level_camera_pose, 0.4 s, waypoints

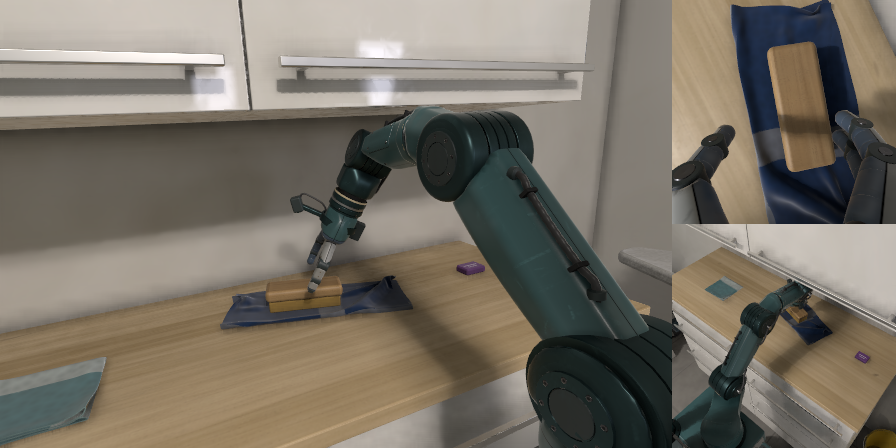R -50 242 630, -46 89 8, 1 -8 100, 85, tips 0 -50 122, 10 50 123, -10 49 123. Camera 317, -1 24 97, 100 5 0
R487561407454589508501492600085t500500500i500500500m500500500

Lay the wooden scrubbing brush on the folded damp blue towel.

R500560391450585516504483598085
